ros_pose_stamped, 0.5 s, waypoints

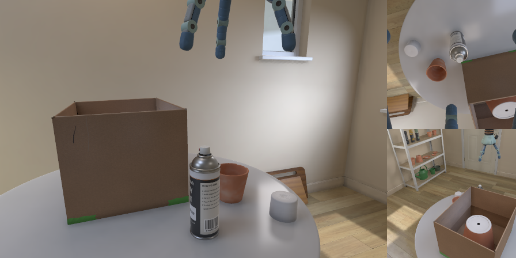R 471 -155 390, 0 0 -100, 0 100 0, 142, tips 0 -82 147, 71 41 147, -71 41 147. Camera 106 -259 337, 89 41 -21, 42 -91 0
pose: {position: {x: 0.4711, y: -0.1548, z: 0.3896}, orientation: {x: 0.000, y: 1.000, z: 0.000, w: 0.000}}
gripper: {position: 0.1421}
thumb: {thumb_x: 0.0000, thumb_y: -0.0818, thumb_z: 0.1467}
index: {index_x: 0.0707, index_y: 0.0407, index_z: 0.1468}
middle: {middle_x: -0.0707, middle_y: 0.0407, middle_z: 0.1468}

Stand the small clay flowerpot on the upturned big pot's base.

pose: {position: {x: 0.4917, y: -0.1590, z: 0.3712}, orientation: {x: 0.053, y: 0.998, z: 0.012, w: 0.008}}
